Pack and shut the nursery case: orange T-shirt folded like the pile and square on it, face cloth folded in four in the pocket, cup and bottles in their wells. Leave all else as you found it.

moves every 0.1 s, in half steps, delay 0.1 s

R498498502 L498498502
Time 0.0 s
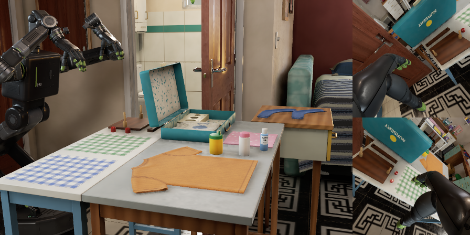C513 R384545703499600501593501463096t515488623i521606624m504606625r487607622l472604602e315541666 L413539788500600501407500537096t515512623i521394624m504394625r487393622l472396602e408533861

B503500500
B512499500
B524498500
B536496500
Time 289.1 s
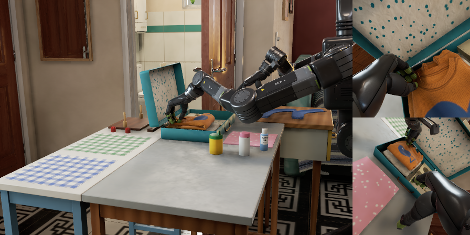C513 R584582678501600500401501510096t515488623i521604625m504607626r488606622l472605602e648559740 L501599666489599511593514465006t515464625i521443626m504443625r488442622l472440609e562568580

L504476498l500498500
L504474498498502500500i500498500
L506470495t501503500i500497500m500497500r500497500l500497500
L509466493498504500500t500501500i500498500m500498500r500498500l501499500
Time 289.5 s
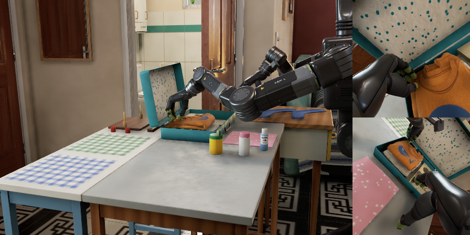C513 R584582678501600500401501510096t515488623i521604625m504607626r488606622l472605602e648559740 L502594665489599509592514464010t515466625i521441626m504441625r488440622l472438609e561566580

L519458490498506498500t500507500i500493500m500493500r500493500l501494500
L529454489498508496500t500501500i500499500m500499500r500499500l500498500
L537454486497510494500t500506500i500494500m500494500r500494500l500494500
L543460485495510494500t500501500i500499500m500499500r500499500l500499500
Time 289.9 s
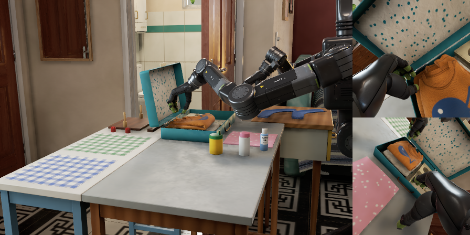C513 R584582678501600500401501510096t515488623i521604625m504607626r488606622l472605602e648559740 L507586664491599508590511459018t515470625i521436626m504436625r488436622l472434609e560564578

L545470485495510494500t500507500i500493500m500493500r500493500l500493500e492488485
L545482485495508494500t500501500i500499500m500499500r500499500l500499500
L543492485495508494500t500506500i500494500m500494500r500494500l500494500
L543498489495506494500t500501500i500499500m500499500r500499500l500499500
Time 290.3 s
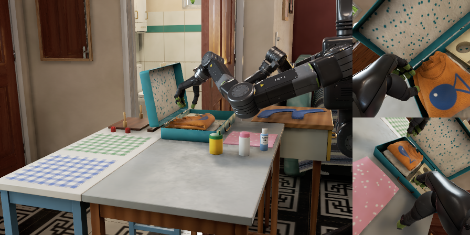C513 R584582678501600500401501510096t515488623i521604625m504607626r488606622l472605602e648559740 L516582661495600505588507453027t515474625i521432626m504432625r488431622l472429609e559563574

L543498491495506494500t500507500i500494500m500494500r500494500l500494500
L543498493495506494500t500501500i500499500m500499500r500500499l500499500
L541498491496506496500t500506500i500494500m500494500r500494500l500494500
L539500491496504496500t501501500i500499500m500499500r500499500l500499500
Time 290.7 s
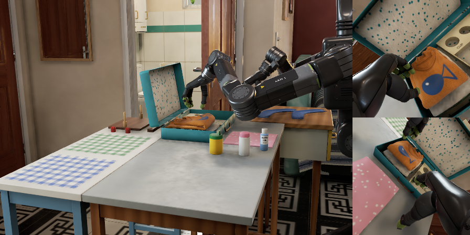C513 R584582678501600500401501510096t515488623i521604625m504607626r488606622l472605602e648559740 L525582659498600502586503449036t514478625i521427626m504427625r488427621l472425609e559564573

L535500488496502496500t501506500i500494500m500494500r500494500l500494500
L531498488496502498500t500507500i500494500m500494500r500494500l500494500
L519498492
hold
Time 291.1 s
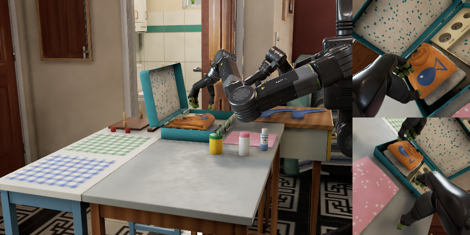C513 R584582678501600500401501510096t515488623i521604625m504607626r488606622l472605602e648559740 L531582658499600500585501448050t515486625i521421626m504420625r488420622l472418610e560565573

hold
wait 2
R501506490500504500500
R500516480500506500500
R499524476500506500500
